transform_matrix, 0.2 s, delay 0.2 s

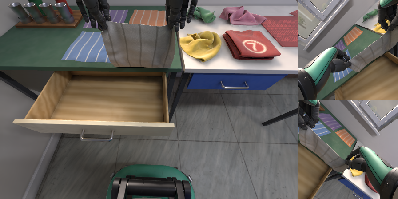R 532 -46 987, 14 0 -99, 98 15 14, 0, tips 18 56 122, 21 65 126, 4 42 123, -12 50 121, -28 52 110. L 530 145 988, 14 0 -99, -98 13 -13, 0, tips 18 -53 122, 22 -62 125, 5 -49 126, -13 -48 121, -27 -51 109. Base. Camera 198 3 1151, 52 3 -85, 4 -100 -1
right matrix: -0.149 0.978 0.143 0.532 0.989 0.150 0.000 -0.046 -0.022 0.141 -0.990 0.987; gripper: 0.000; thumb: 0.018 0.056 0.122; index: 0.021 0.065 0.126; middle: 0.004 0.042 0.123; ring: -0.012 0.050 0.121; little: -0.028 0.052 0.110
left matrix: -0.126 -0.983 0.136 0.530 -0.992 0.127 -0.001 0.145 -0.016 -0.135 -0.991 0.988; gripper: 0.000; thumb: 0.018 -0.053 0.122; index: 0.022 -0.062 0.125; middle: 0.005 -0.049 0.126; ring: -0.013 -0.048 0.121; little: -0.027 -0.051 0.109
base: 0.000 0.000 0.000

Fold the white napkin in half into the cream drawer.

right matrix: -0.150 0.985 0.089 0.525 0.989 0.150 -0.001 -0.021 -0.014 0.088 -0.996 0.989; thumb: 0.018 0.070 0.115; index: 0.020 0.051 0.122; middle: 0.005 0.042 0.122; ring: -0.013 0.049 0.121
left matrix: -0.127 -0.988 0.087 0.522 -0.992 0.127 -0.003 0.171 -0.008 -0.086 -0.996 0.989; thumb: 0.017 -0.070 0.114; index: 0.020 -0.050 0.122; middle: 0.005 -0.041 0.122
